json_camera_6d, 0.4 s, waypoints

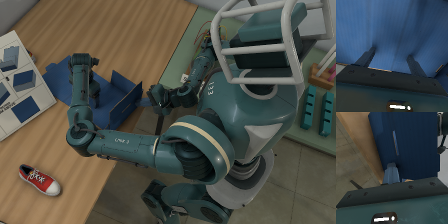R -109 -34 1178, -84 9 54, -40 -76 -51, 0. L -317 -52 1216, -14 54 83, 81 54 -22, 88. Base. Camera 1838, 13 -54 -83
{"right": {"position": [-0.109, -0.034, 1.178], "rotation": [-0.364, 0.644, -0.673, -0.403, -0.760, -0.509], "gripper": 0.000}, "left": {"position": [-0.317, -0.052, 1.216], "rotation": [0.569, -0.643, 0.513, 0.811, 0.541, -0.221], "gripper": 0.088}, "base": [0.000, 0.000, 0.000]}

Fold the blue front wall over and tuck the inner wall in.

{"right": {"position": [-0.114, -0.031, 1.178], "rotation": [-0.386, 0.649, -0.656, -0.400, -0.758, -0.515], "gripper": 0.000}, "left": {"position": [-0.319, -0.044, 1.227], "rotation": [0.563, -0.645, 0.517, 0.815, 0.537, -0.217], "gripper": 0.088}, "base": [0.000, 0.000, 0.000]}
